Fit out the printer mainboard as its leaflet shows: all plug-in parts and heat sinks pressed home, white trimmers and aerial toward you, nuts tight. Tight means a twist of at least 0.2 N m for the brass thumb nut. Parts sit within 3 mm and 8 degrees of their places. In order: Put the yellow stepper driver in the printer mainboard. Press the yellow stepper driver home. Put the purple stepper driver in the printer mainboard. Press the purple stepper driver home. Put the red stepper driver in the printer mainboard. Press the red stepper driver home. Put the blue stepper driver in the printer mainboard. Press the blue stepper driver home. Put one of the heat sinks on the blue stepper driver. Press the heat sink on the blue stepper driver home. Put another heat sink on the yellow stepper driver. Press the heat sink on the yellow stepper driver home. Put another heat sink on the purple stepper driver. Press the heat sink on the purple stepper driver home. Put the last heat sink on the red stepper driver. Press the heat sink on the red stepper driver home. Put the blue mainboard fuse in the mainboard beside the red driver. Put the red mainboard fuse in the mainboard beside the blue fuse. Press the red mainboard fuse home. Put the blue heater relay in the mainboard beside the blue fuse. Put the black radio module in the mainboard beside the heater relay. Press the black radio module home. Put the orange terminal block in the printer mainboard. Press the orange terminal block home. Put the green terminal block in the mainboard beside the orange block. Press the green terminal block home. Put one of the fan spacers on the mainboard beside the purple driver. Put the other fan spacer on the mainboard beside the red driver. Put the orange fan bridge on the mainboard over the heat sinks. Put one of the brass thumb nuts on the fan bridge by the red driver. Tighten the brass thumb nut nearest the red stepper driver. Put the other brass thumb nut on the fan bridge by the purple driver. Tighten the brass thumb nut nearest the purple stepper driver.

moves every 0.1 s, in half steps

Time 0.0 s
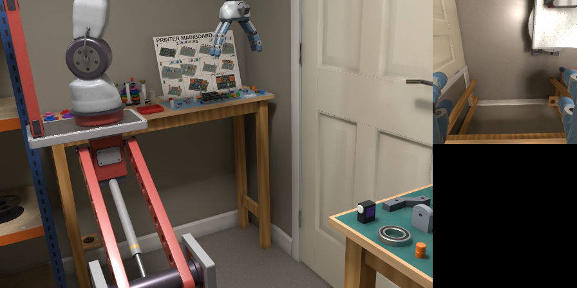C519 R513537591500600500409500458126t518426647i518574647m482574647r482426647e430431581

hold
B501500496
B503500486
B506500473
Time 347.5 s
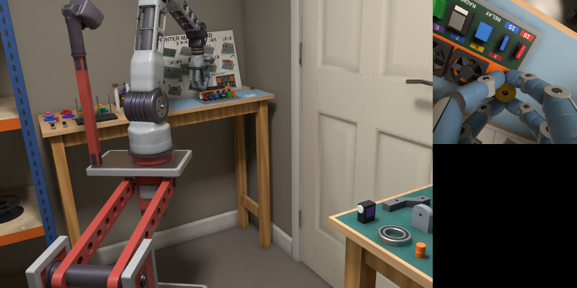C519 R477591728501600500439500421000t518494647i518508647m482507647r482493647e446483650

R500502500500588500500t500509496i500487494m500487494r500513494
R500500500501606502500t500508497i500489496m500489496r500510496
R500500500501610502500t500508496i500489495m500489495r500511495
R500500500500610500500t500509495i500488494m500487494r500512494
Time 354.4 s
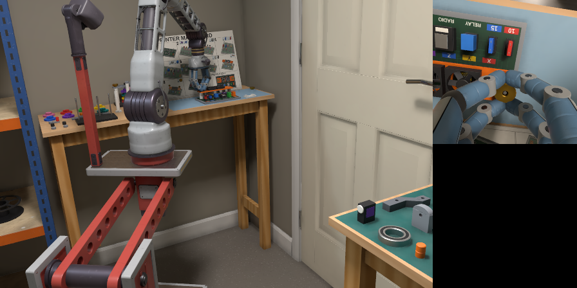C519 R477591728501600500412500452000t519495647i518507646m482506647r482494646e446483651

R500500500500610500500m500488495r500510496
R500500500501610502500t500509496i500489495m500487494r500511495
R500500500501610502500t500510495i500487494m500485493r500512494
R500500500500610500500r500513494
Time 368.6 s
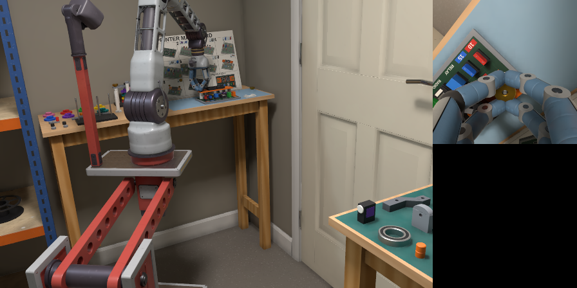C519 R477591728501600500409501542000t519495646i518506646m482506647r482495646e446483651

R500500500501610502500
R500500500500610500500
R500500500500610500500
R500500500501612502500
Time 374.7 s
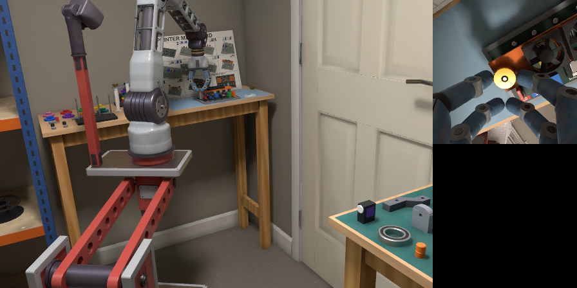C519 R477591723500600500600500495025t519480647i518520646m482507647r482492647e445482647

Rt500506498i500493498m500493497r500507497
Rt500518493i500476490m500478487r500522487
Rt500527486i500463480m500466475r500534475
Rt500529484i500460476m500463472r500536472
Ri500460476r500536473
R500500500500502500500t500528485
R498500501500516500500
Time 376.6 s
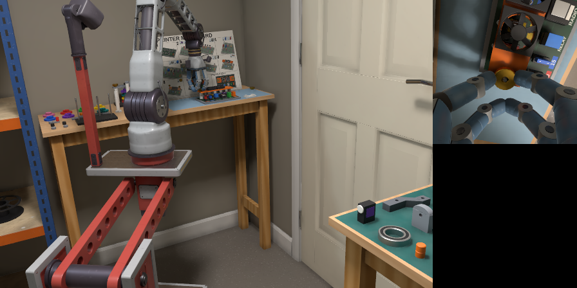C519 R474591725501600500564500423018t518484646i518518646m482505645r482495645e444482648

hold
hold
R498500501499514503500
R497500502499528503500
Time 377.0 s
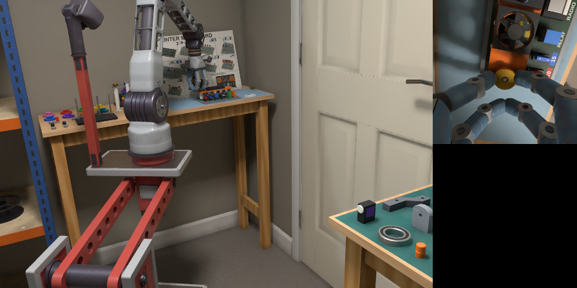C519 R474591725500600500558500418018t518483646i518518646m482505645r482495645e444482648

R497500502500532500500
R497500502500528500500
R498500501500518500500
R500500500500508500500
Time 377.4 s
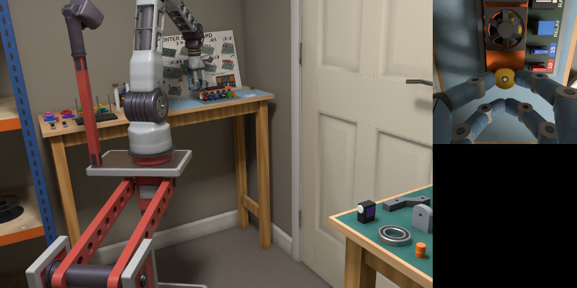C519 R473591726500600500544500410019t517483646i518518646m482505645r482495645e444482648

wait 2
Rt501515494i499478491m500480489r500520489
Rt501500500i500499500m500499500r500501500
Rt500499500i500501500m500501500r500499500
hold
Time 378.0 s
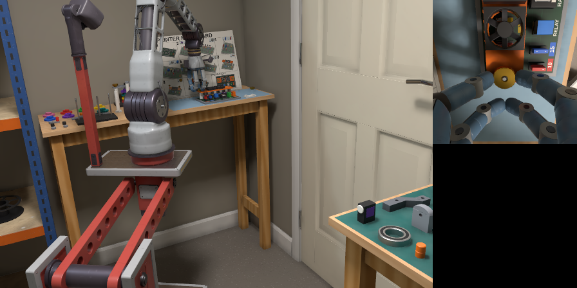C519 R473591726500600500544500410023t518481646i518520646m482507646r482493646e444482648

Rt500500499m500500499r500500499
Ri500500499m500500499
Rt500496500i500504500m500504500r500496500
Rt501492500i500509500m500511500r500488500
Rt501491501m500515501r500485501
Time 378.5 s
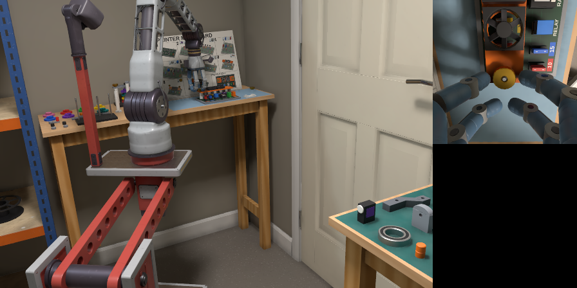C519 R473591726500600500544500410035t518475646i518525646m482513646r482486645e444482648

Rt501496501i500504501m500513501r500487501
Rt500501501i500499501
Rt500503500i500497500
Rt500503500i500497500
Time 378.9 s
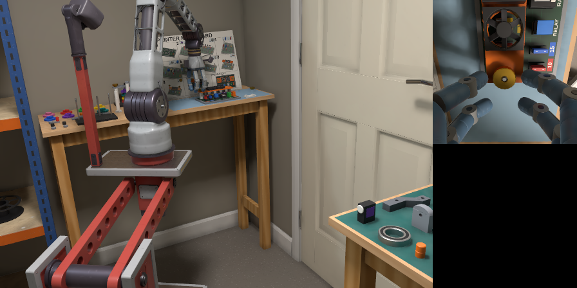C519 R473591726500600500544500410035t518474647i518526647m482524647r482476646e444482648

Ri500498500
hold
hold
R501484502
R506468506
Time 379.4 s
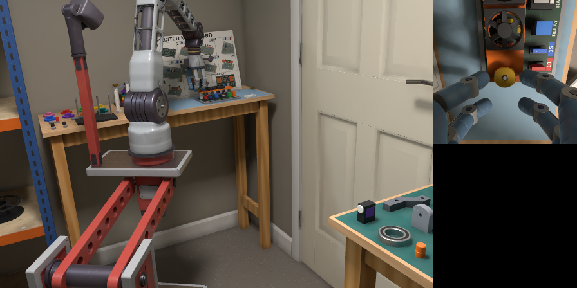C519 R473589726500600500544500410033t518475647i518525647m482524647r482476646e444482648

R531466523505494497500
R560474543512486493500
R577486556515484491500
R583494562515484491500
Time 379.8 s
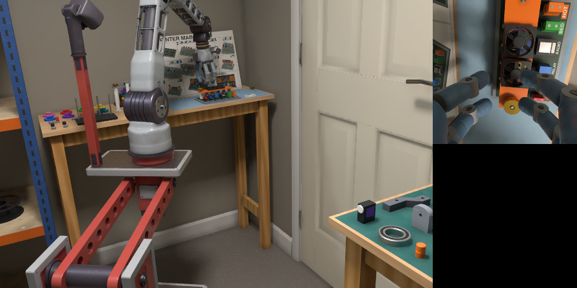C519 R487584736504600509552505415033t518475647i518525647m482524647r482476646e447484650

R584500563515484491500
R585500562514482489500
R585500562515482486500
R584500563514484484500
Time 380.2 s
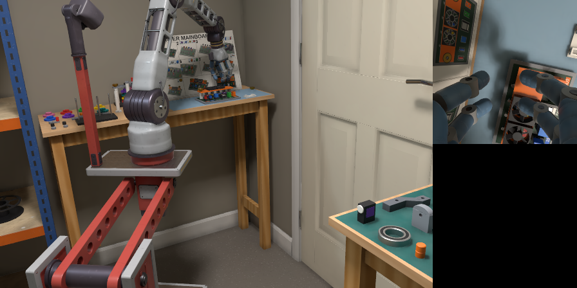C519 R505584750511597520563509423033t518475647i518525647m482524647r482476646e455489659

R584500563514484484500
R585502565514484484500
R585500562513484483500
R584500563512484481500
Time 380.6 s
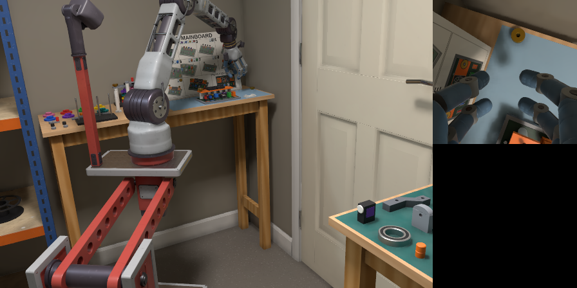C519 R524584765519594530573507432033t518475647i518525647m482524647r482476646e464496668

R584502563512486481500
R581508563510486482500
R570530553509486480500
R553552540508488483500
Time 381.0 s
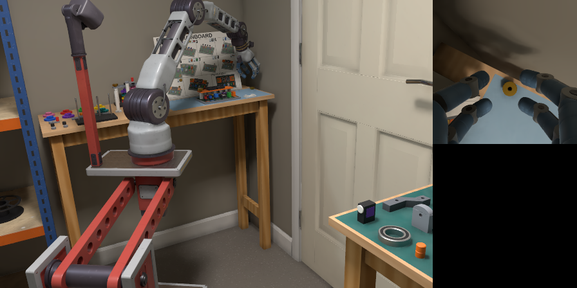C519 R540589777527588539580501441033t518475647i518525647m482524647r482476646e472505677

R528552523505492490500
R509540506
R500522500
hold
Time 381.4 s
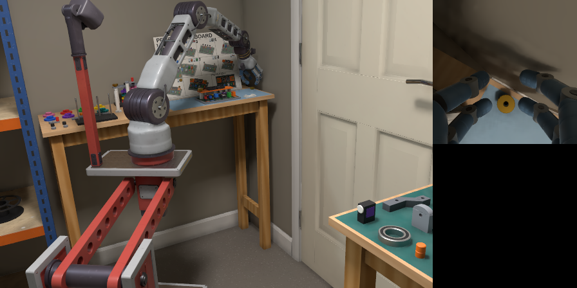C519 R543596779528587541582500443033t518475647i518525647m482524647r482476646e475509680

R500500500502500499500
hold
hold
R499514498
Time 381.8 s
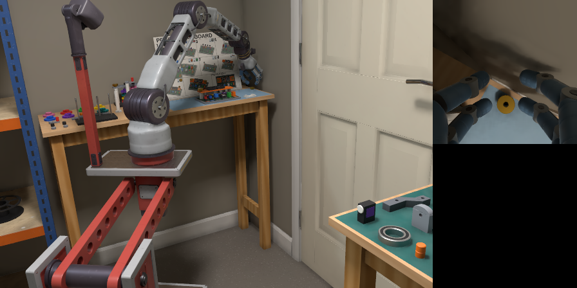C519 R543596779529586541582500443033t518475647i518525647m482524647r482476646e475509679

R500526496
R500524496
R499512498t500502500i500498500m500498500r500501500
R500506500t500505500i500495500m500495500r500504500
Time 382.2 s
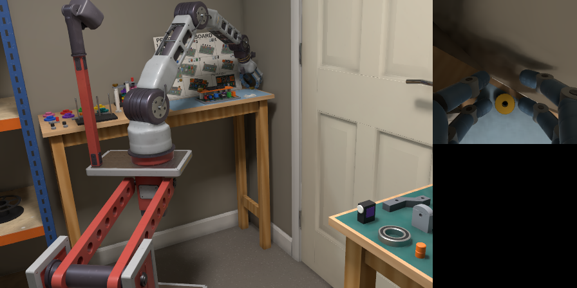C519 R543600778529586541582500443031t518477647i518524647m482523647r482477646e475510680

Rt500505500i500495500
Rt500505500i500495500m500495500r500504500
Rt500505500i500495500m500495500r500504500
Rt500505500i500495500m500499500r500504500
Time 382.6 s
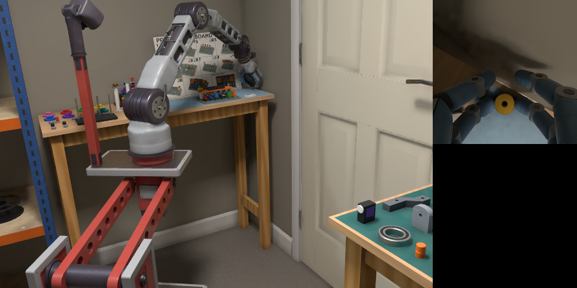C519 R543600778529586541582500443018t518483647i518517647m482519647r482480647e475510680

Rt500505500i500495500r500499500
Rt500505500i500495500r500499500
Rt500505500i500495500
Rt500505500i500494500
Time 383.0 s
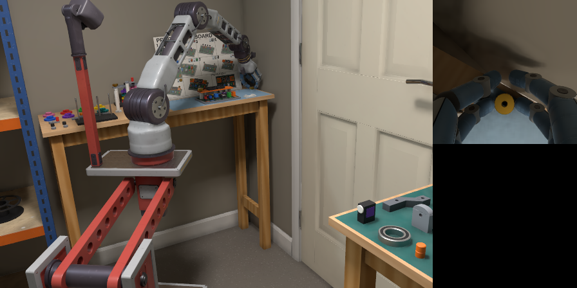C519 R543600778529586541582500443006t518490647i518512647m482519647r482479647e475510680

Rt500505500i500494500
Rt500505500i500494500
Rt500501499i500498499m500497499r500503499
Rt500504497i500494496m500491497r500508497
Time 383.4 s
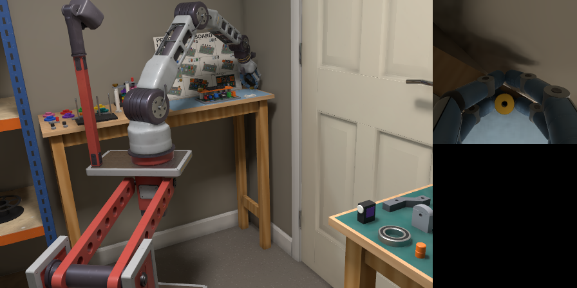C519 R543600778529586541582500443000t518493647i518507647m482519647r482480647e475510680

Rt500508495i500488493m500486495r500514495
Rt500510495i500485492m500483493r500517494
Rt500502499i500496498m500494498r500506498
Rt500501500i500498499m500496499r500504499
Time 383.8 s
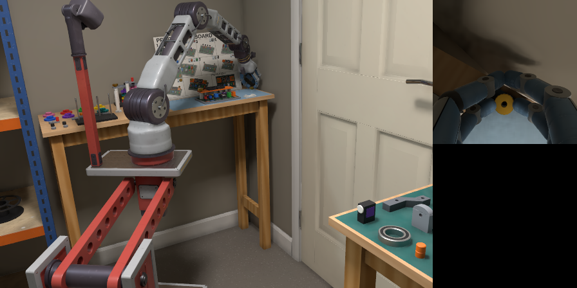C519 R543600778529586541582500443000t518494646i518506645m482517646r482481646e475510680

R500500500
Rt500501499
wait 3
Rt500502500i500497499
hold
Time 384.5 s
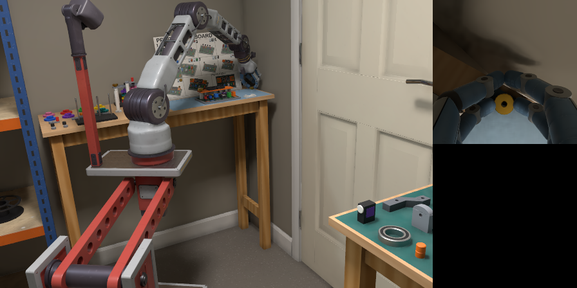C519 R543600778529586541582500443000t518493646i518507646m482517646r482480646e475510680

R500496500
R500486500
R500468500t500502499
R496442498500498500500i500496499
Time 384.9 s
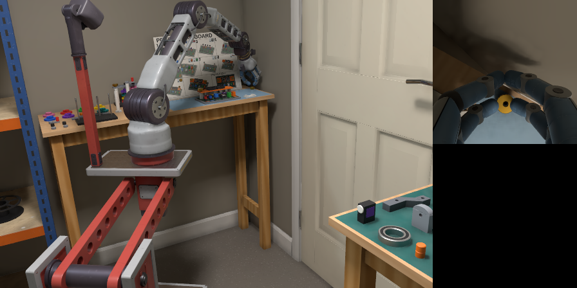C519 R543595778529586541582500443000t518494646i518507646m482513645r482485645e475509679

R489426490498494501500t500503499
R470436467498490501500t500502501i500499501m500500502r500500502
R450460446500486500500i500497501m500498502r500501502
R437480433500484500500i500497500r500502501
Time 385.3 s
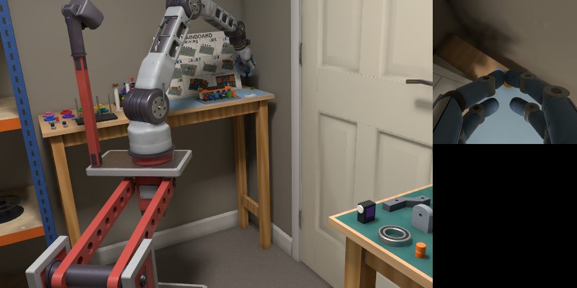C519 R535583770525586543587500450000t518494647i518507648m482513647r482485647e469500671

R434494430498484501500m500495500r500505500
R433500429498484501500m500494500r500505500
R433500429500484500500m500494500r500505500
R435500432500486500500m500495500r500505500
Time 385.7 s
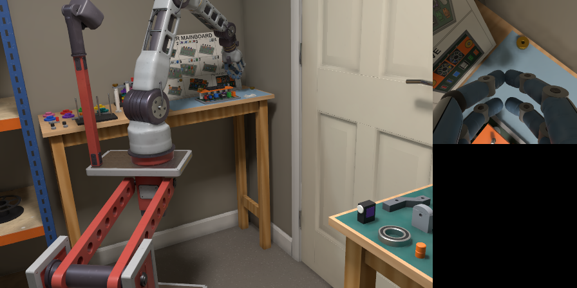C519 R520583755520586546592500461000t518494648i518507648m482507647r482490647e460489657

R441500438500488500500r500505500
R457502456498490501500t500503498i500496498m500497498r500502499
R474500474t500505498i500493497m500494497r500504498
R488502488t500505498i500492497r500504498
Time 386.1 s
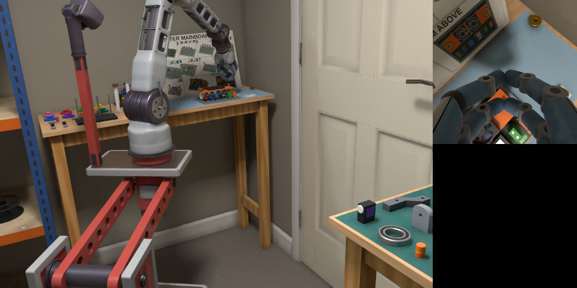C519 R512583746518587547594500466000t518494647i518507647m482505647r482492647e454484648

Rt500506498m500494498r500505498
R500502500
Rt500505498
Rt500504498i500494497m500496498r500504498
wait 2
R501500502500498500500i500493497m500495498
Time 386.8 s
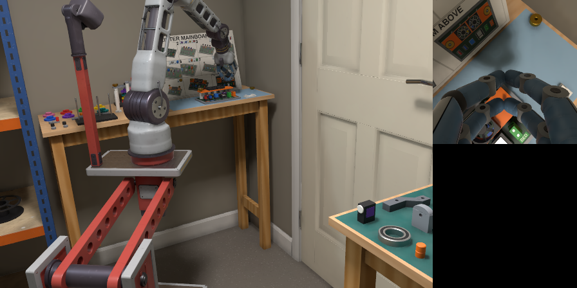C519 R511583746517587547594500466000t518495647i518507647m482505647r482492646e454484648

R505500504499494498500t500502498i500495497m500497498r500503498
R511500510496490498500t500496499i500502499m500504499r500498499
R522498520492484495500t500490499i500509500m500510500r500493500
R530498529490476495500t500489500i500511501m500511501r500492501
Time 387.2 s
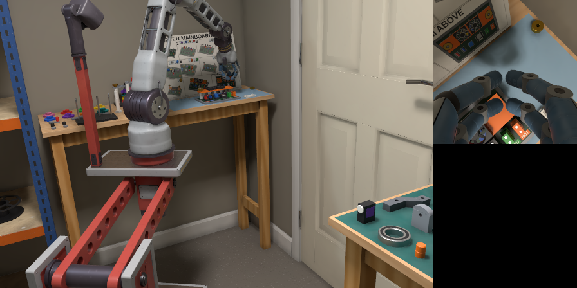C519 R515583749515588545597496475008t518488646i518511647m482510646r482488646e456485650

R535500535487472494500t500493500i500508500r500494501
R536500536486470492500i500504500m500504500
R538500538486470492500
R538500538486470492500
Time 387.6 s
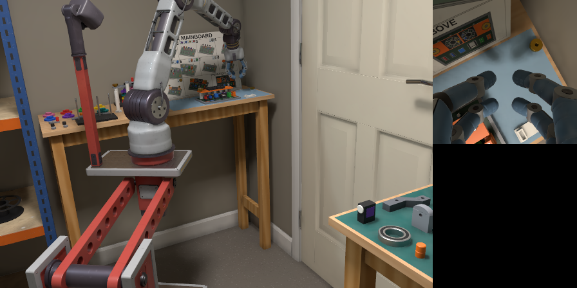C519 R523583757510592538599490498018t518483646i518517647m482516646r482484647e463491660

R536500539486470492500
R534498536485464491500t500501500i500499500
R521500522487438480500
R507500507491412470500
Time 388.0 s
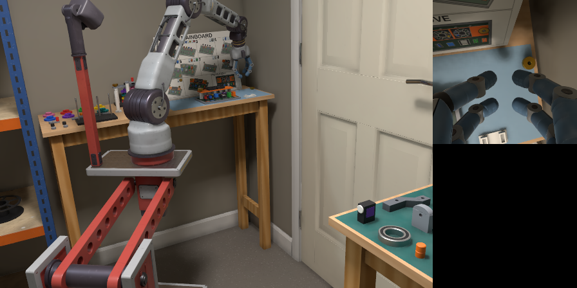C519 R528583763508595532590480538016t518484646i518516647m482516646r482484647e470499669

R501498502492400465500
R504500502491400466500
R515500517488424477500
R532500532485452488500
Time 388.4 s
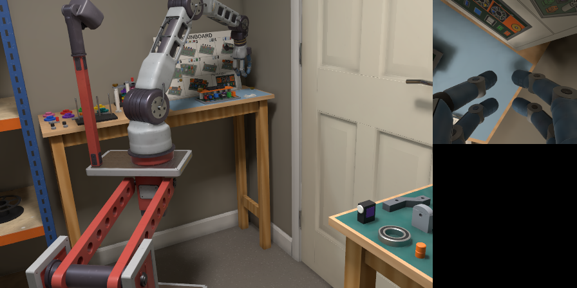C519 R530583765507595529545471584016t518484646i518516647m482516646r482484647e471500671

R540504541484466493500
R540506541485470495500
R536516539483470496500
R533528534483470496500
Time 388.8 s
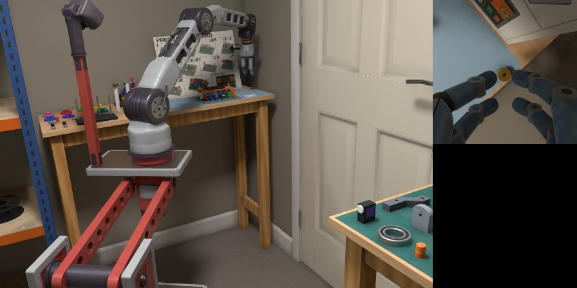C519 R539585773505598519523481595016t518484646i518516647m482516646r482484647e480516683

R521544522485472495500
R510554513488476496500
R503550505492486498500
R503540501
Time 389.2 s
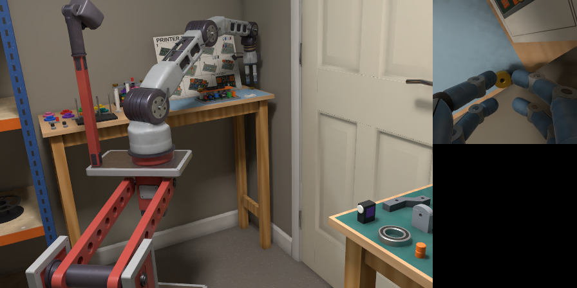C519 R541596776505599511509488599016t518484646i518516647m482516646r482484647e484528691

R502518499
R500506500
hold
hold
R500514500
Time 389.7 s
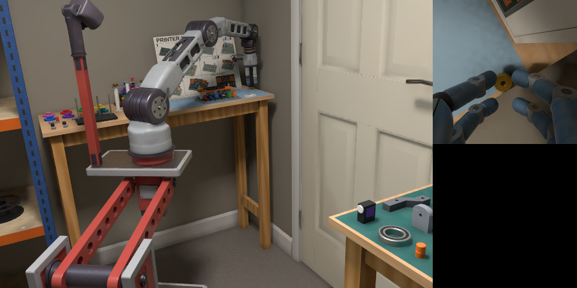C519 R541597776505599512509488599016t518484646i518516647m482516646r482484647e484528691

R498528501
R499530503
R500520500t500501500i500498500m500499500r500502500
R500510500t500504500i500495500m500496500r500505500
